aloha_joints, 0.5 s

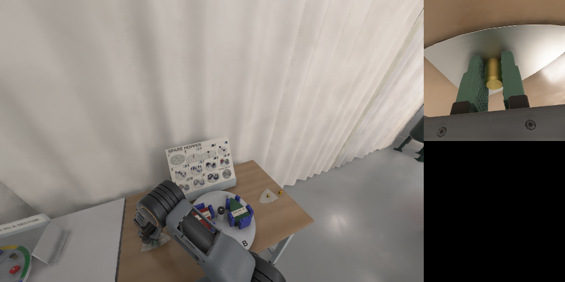R joints -35 60 91 0 29 67, 457 275 819, 0 0 -100, -53 -85 0, 17. Torso joints 594. Base. Camera 22 132 1643, 78 -33 -54, -39 -92 0
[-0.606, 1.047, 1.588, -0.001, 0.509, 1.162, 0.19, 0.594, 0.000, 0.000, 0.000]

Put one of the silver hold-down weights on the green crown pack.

[-0.582, 0.852, 1.709, -0.002, 0.581, 0.994, 0.10, 0.595, 0.000, 0.000, 0.000]
